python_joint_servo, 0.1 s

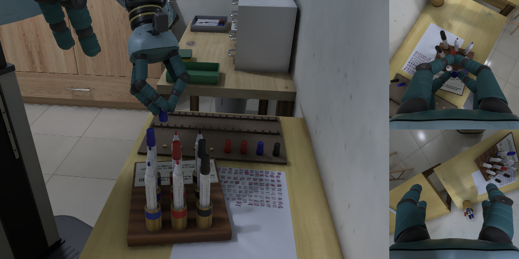R joints 92 37 -66 78 86 -115 -49, 536 -221 1137, 0 0 -100, 0 100 0, 112, tips 19 -66 131, 19 66 131, -19 66 131, -19 -66 131. L joints 34 29 -44 121 35 -86 112, 484 45 968, 47 -34 -81, -58 -81 0, 0, tips 19 6 130, 19 -6 130, -19 -13 131, -19 14 131. Torso joints 723. Base. Camera 822 -383 1241, -47 72 -51, 84 55 0
right.servo_j([1.608, 0.638, -1.150, 1.357, 1.500, -2.010, -0.862])
right.gripper.move(0.112)
right.move_thumb(0.019, -0.066, 0.131)
right.move_index(0.019, 0.066, 0.131)
right.move_middle(-0.019, 0.066, 0.131)
right.move_ring(-0.019, -0.066, 0.131)
left.servo_j([0.586, 0.501, -0.760, 2.120, 0.620, -1.504, 1.958])
left.gripper.move(0.000)
left.move_thumb(0.019, 0.006, 0.130)
left.move_index(0.019, -0.006, 0.130)
left.move_middle(-0.019, -0.013, 0.131)
left.move_ring(-0.019, 0.014, 0.131)
torso.move(0.723)
base.move(0.000, 0.000, 0.000)

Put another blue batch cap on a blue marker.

right.servo_j([1.608, 0.639, -1.149, 1.359, 1.501, -2.010, -0.861])
left.servo_j([0.623, 0.370, -0.850, 2.048, 0.511, -1.532, 2.028])
left.move_thumb(0.019, 0.001, 0.128)
left.move_index(0.019, 0.002, 0.126)
left.move_middle(-0.019, -0.002, 0.126)
left.move_ring(-0.019, 0.002, 0.126)
